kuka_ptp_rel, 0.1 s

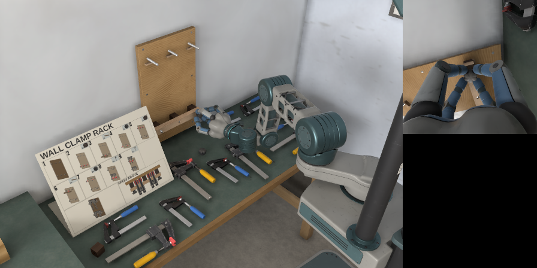R joints -34 47 83 99 -85 -70 154, 756 135 122, 99 13 -7, -14 85 -51, 25, tips 0 -21 157, 23 0 157, 0 23 157, -21 0 157. Torso joints 554. Base. Camera -412 940 1119, 65 -45 -61, -57 -82 0

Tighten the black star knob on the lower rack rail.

PTP_REL {A1 0.02, A2 0.01, A3 0.02, A4 -0.03, A5 0.05, A6 0.03, A7 0.07}
GRIP(31.1)
SET_thumb({thumb_x 0.0, thumb_y -2.4, thumb_z 0.1})
SET_index({index_x 2.4, index_y 0.0, index_z 0.0})
SET_middle({middle_x 0.0, middle_y 2.5, middle_z 0.1})
SET_ring({ring_x -2.5, ring_y 0.0, ring_z 0.1})
